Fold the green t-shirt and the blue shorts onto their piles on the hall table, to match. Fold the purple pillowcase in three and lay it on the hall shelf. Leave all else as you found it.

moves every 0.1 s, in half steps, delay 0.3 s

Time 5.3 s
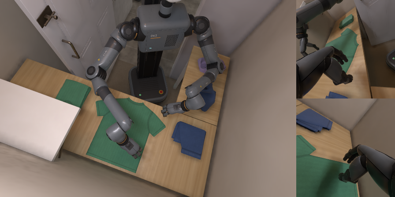C570 R498747261500600501574501433045t517518624i526578625m506580624r485578621e444707357 L554747317500600500600500509046t517483623i526421625m506419624r485421621e629725385

R495528486500492500500t500505500i500497500m500498500r500498500 L470528498500518500500t500495500i500503500m500501500r500502500
R496528487500494500500t500499500i500499500m500497500r500499500 L473524498500516500500t500501500i500501500m500501500r500501500
R499524490499494499500t500503500i500498500m500499500r500499500 L477522499500516500500t500499500i500502500m500502500r500502500
R499520493t500497500i500501500m500498500r500499500 L483520499500512500500t500494499i500504499m500504499
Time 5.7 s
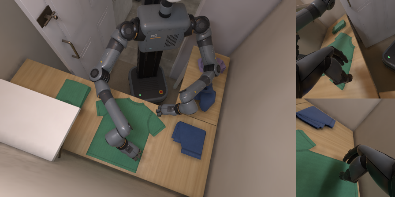C570 R497752257500600501579501438038t517521623i526574624m506576624r485575621e449708355 L546752317500600500600500490040t517481623i526425625m506424625r485425621e622725381

R497518494499496501500 L487518498500510500500t500501500i500501500m500501500
R499514496 L489514500500508500500t500501500i500499500m500501500
R500512497 Lt500502501
hold
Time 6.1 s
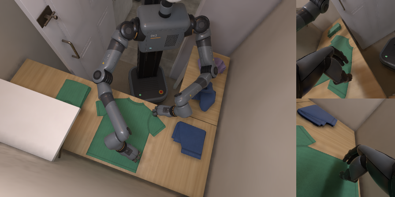C570 R496756255501600501581500442034t517523623i526572624m506574624r485574621e453708353 L541756316500600500598500479034t517478623i526428624m506427624r485427621e617724378

L500508500
hold
hold
hold
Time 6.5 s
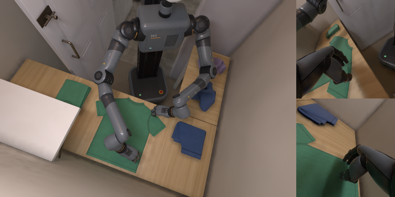C570 R496757254500600500582500443036t517520623i526573624m506573624r485573621e454708352 L540757316500600500597500476035t517479624i526427625m506427624r485427621e615724377

hold
R500508500 L500508500
R500512500 L500512500
R500514500 L500514500
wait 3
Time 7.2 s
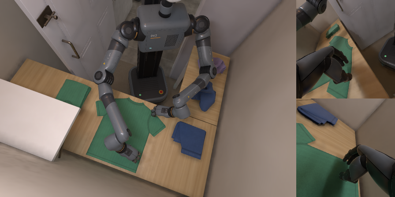C570 R496758254500600500582500443036t517520623i526573624m506573624r485573621e454708352 L540757316500600500597500476035t517479624i526427625m506427624r485427621e615724377

B503500500
B514500500
B529500500
B539500500
B540500500
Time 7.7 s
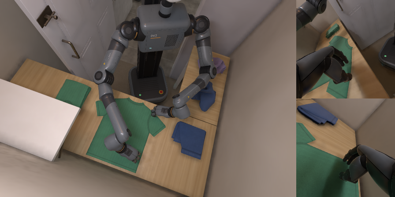C570 R496758254500600500582500443036t517520623i526573624m506573624r485573621e454709352 L540758316500600500597500476035t517479624i526427625m506427624r485427621e615724376

B533500500
B519500500
L497502511497502500500
L498498516
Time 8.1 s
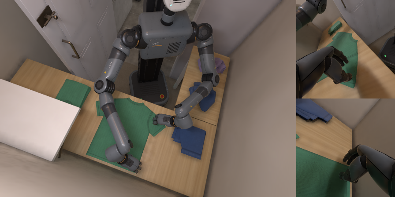C570 R499759236500600501582501443036t517520623i526573624m506573624r485573621e457709334 L543758298500600500597500476035t517479624i526427625m506427624r485427621e619724358

hold
hold
hold
hold
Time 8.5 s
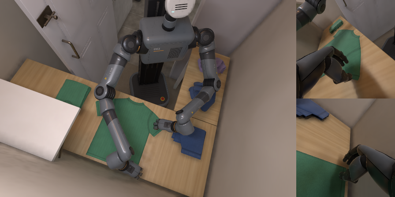C570 R499759235500600500582500443036t517520623i526573624m506573624r485573621e457709333 L543758297500600499597500475035t517479624i526427625m506427624r485427621e619724357

hold
hold
hold
R501504499 L501504499
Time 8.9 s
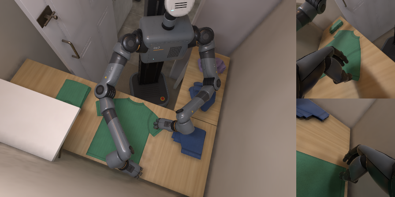C570 R500759234500600501582501443036t517520623i526573624m506573624r485573621e458709332 L543758296500600500597500475035t517479624i526427625m506427624r485427621e619724357

R499512499 L501512499
R497522500499500499500 L500522503500500503500
R496534504497500497500 L498536504501500504500
R496542504497500497500 L500542503501500504500
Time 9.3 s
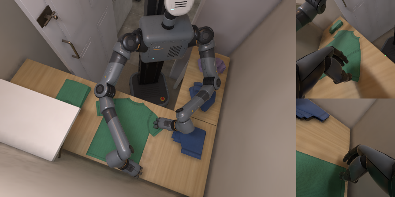C570 R500758234500600500582500443036t517520623i526573624m506573624r485573621e457708332 L543757297500600499597500475035t517479624i526427625m506427624r485427621e619724357

R496542504499500496500 L500542503
R497536503 L498536504
R499528501 L498528504501500501500
R500522500 L501522501
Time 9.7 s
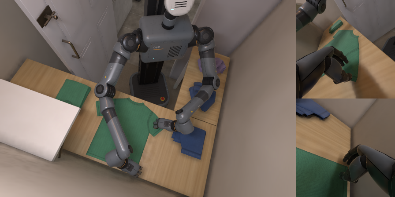C570 R499763235501600499582498443036t517520623i526573624m506573624r485573621e457711333 L543763297497600500597502475035t517479624i526427625m506427624r485427621e619726359

R501518499 L503518500
R501516499 L501516501
R500514500 L500512500
L500510500
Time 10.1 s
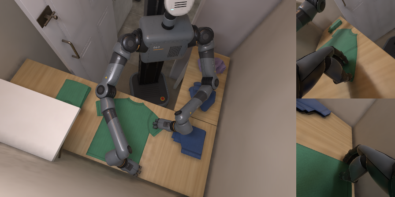C570 R498768235503600499582497443036t517520623i526573624m506573624r485573621e458713334 L543767298496600501597504475035t517479624i526427625m506427624r485427621e618728360

Rt500502500i500499500r500495500 L500510500
R500510500t500507500i500497500m500499500
Rt500511498i500494499m500497499 Lt500501500
Rt500509499m500497500r500498500
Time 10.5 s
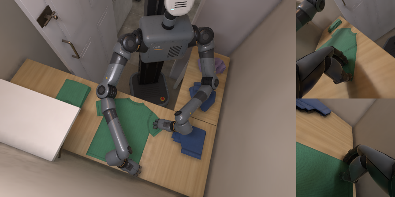C570 R499769235503600499582497443036t517521623i526573624m506573624r485573621e459713334 L543769298497600501597504475035t517479624i526427625m506427624r485427621e618728360

Rt500504500i500497500m500497500r500497500
Rt500499501r500497500
Rr500497500
Rm500498500r500497500 Lt500499500
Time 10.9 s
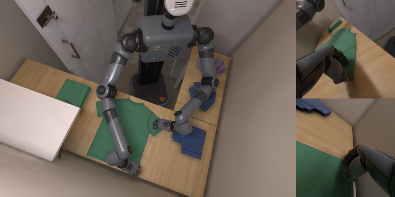C570 R499769235503600499582497443023t517529622i525568624m506570624r486568621e459713334 L543769298497600501597503475035t517479624i526427624m506427624r485427621e618728360

Rt500498500m500499500r500499500 Lt500496499i500502500m500501500r500505500
R499508501r500501500 L497510500t501488498i500506499m500503499
R497508503t500497501i500501501m500500501r500504500 Lt502478494i499511497m500506498r500505500
R494510503m500501501r500502500 L496508501t503470489i499517495m500509497r500503500
Rt500499500r500498500 L496508501t503475490i499515496m500509498r500503500
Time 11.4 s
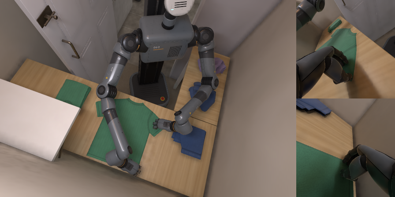C570 R499769235503600499582497443022t517529623i525567624m506568624r486564621e459713334 L543769298497600501597503475034t517478623i526428624m506428624r485428621e618728360

R496510504t500508498i500494498m500497499r500495500 L496508501t502486495m500507499r500504500
R496510504t501518495i499489497m500494498 L496508501t502488495i499511497m500506499r500504500
Rt503525491i499485495m500492497 L496506501t502489496m500505500r500505500
R499508501t503524490i499486495m500492497r500499500 L496506501i499512497m500505500r500505500
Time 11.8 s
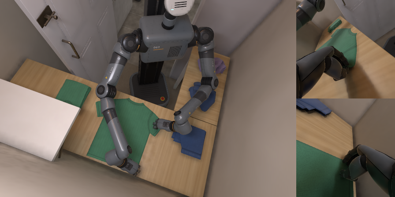C570 R498769235503600499582497443024t517528623i525568625m506568625r486566621e458713334 L542769298497600501597504475000t518454617i525440622m506437622r486434621e618728360

R497508503i499490496m500493498r500498500 L496506501t501491497r500504500
R497506503t502513494i499490496m500495499r500497500 L496508501t502489495i499513496m500505499r500503500
R497506503t503513494i499488496m500496500r500497500 L496508501t502489496r500503500
R496508501t503513494i499487496m500496500r500497500 L496508501t502485493i499515494m500506498
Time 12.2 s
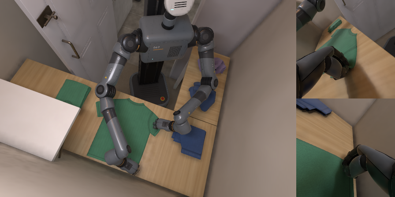C570 R497770236503600499582497443000t518549617i524557622m506559621r486562621e457714335 L541769298497600501597504475000t518453618i525440623m506441623r486440621e617728360

R496510501t503514493i499486495m500496499r500497500 L496508501r500502500
R497508503t503515493i499485495m500495499r500497500 L496508501t503482491i499517493m500507497r500502500
R497508503i499485494r500497500 L497508503t503481490i499518493
R497506503t504516492i499484493m500495498r500497500 L497508503
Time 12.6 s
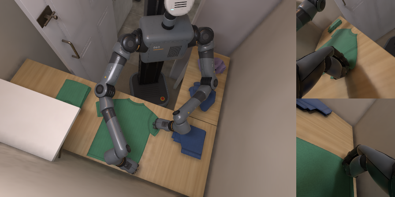C570 R496769236503600499582497443000t517550617i524557623m506556622r486558621e456714335 L541769298497600501597504475000t518453619i525440624m506442623r487443621e617728360

Rt500489506i500501501m500501502r500497500 Lt503481490m500508497
R500508500t500491506i500499501m500499502r500495500 Lt503480490i498519493r500501500
Rt500493505i500497501m500498502r500494500
Rt500500501i500496500m500496500 Li498519492m500509496r500501500
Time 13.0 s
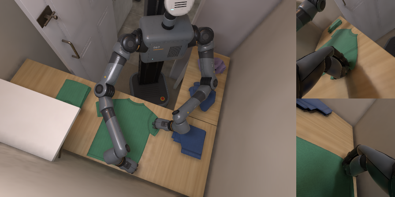C570 R496769237503600499582497443000t517551618i524556623m506555623r487555621e455714336 L540769299497600501597504475000t518453619i525441624m506442623r487445621e617729360

Rt500503501i499495500m500495500 Lt504479489i498519491r500502500
Ri499494500m500494500
Ri499493499
Rt501511496i499492497m500496498
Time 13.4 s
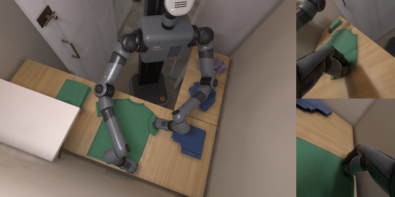C570 R496769237503600499582497443000t517543623i524555625m506553625r487549621e455714336 L540769299496600501597504475000t517453619i525441625m506443624r487446621e617729360

Rt503526490i499485494m500492496
Rt505537482i498479490m500490494
Rt506538481i498479490m500489494
Rt507537481
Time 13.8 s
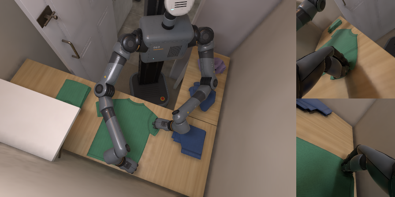C570 R496769237503600499582497443000t516543625i524552625m506549625r487548621e455714336 L540769299496600501597504475000t517453619i525441625m506442624r487448621e617729360

hold
hold
R500508500 L499504501
R499504501 L494496503499500499500
R497496500501498501500 L489486502
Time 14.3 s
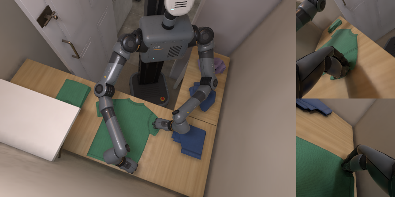C570 R496769237503600499582497443000t515546624i524552625m506549625r487548621e455714336 L540769299496600501597504475000t517453619i525441625m506442624r487448621e617729360

R496490501 L483478505499502499500
R496486501501498501500 L481472507
R496486501500498503500 L481470507500502497500
R496486501500498503500 L481472507
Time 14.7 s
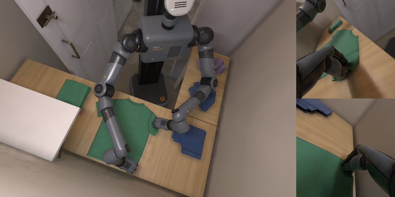C570 R495768237502600499583498444000t515546624i524552625m506550625r487548621e455713336 L538765299497600500597503475000t517453619i525441625m506442624r487448621e617728359

R497488503501496501500 L483474505500500497500
R497492500 L487484504
R497498500t501500500i500498499m500501499r500502500 L491492503
R499502501501500501500t501496500i500499499r500503500 L497500503
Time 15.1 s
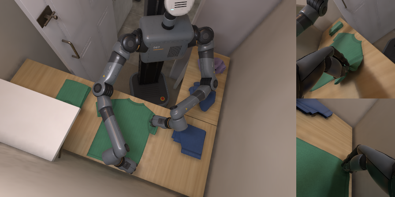C570 R494763237500600500584500445000t515546624i524552625m506550625r487548621e454712336 L534757301499600500596501474000t517453619i525441625m506442624r487448621e615725357

Rm500501499r500503500 L499504501
Ri500498499
Rt501507497i500495498m500498499
Rt503518493i499489496m500495498
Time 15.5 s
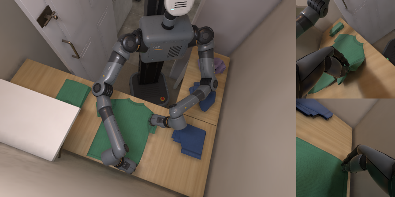C570 R494761238500600501584501446000t516543624i524553625m506551625r487550621e454710335 L532754301500600500596500474000t517453619i525441625m506442624r487448621e614724355

Rt503521491i499487495m500494497
Rm500495497
Rt503513495i499491496m500496498
Rt503514494i499490496
Rt503516494
Rt503517493i499489495
R500508500t503516494
Rt503513495i499490496m500496498
Rt503516494i499489496m500495498
Rt503515494i499490496m500496498
Rt502511495i499491496m500497498
